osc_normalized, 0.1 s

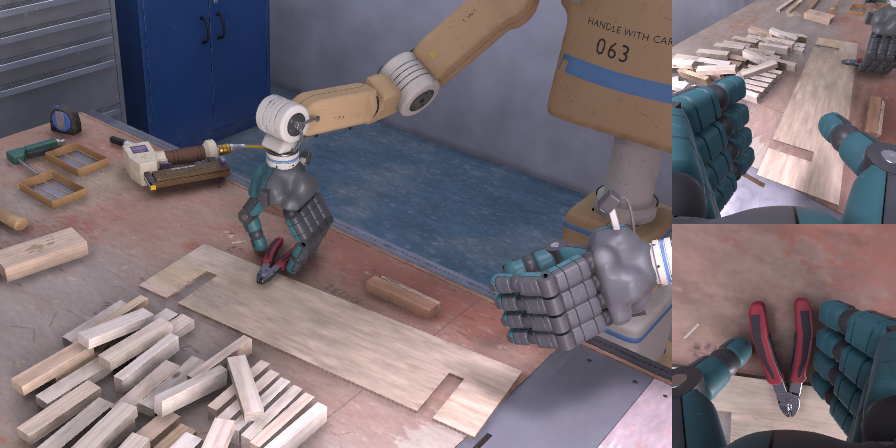R 579 -442 28, 1 0 -100, -29 96 -1, 69, tips 0 -49 180, 43 45 183, 14 45 183, -14 45 183, -43 45 183. L 677 106 232, 42 -82 -39, -89 -45 0, 72, tips 0 51 181, 43 -47 184, 14 -47 184, -14 -47 184, -43 -47 184. Camera 1590 529 886, -67 -55 -50, -65 76 3

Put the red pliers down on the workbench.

[-0.001, 0.003, 0.023, 0.000, 0.000, 0.000, 0.12, 0.000, 0.000, 0.000, 0.000, 0.000, 0.000, 0.000, 0.000, 0.000, 0.000, 0.000, 0.000, 0.000, 0.000, 0.000, 0.000, 0.000, 0.000, 0.000, 0.000, 0.000, 0.07, 0.000, 0.000, 0.000, 0.000, 0.000, 0.000, 0.000, 0.000, 0.000, 0.000, 0.000, 0.000, 0.000, 0.000, 0.000]
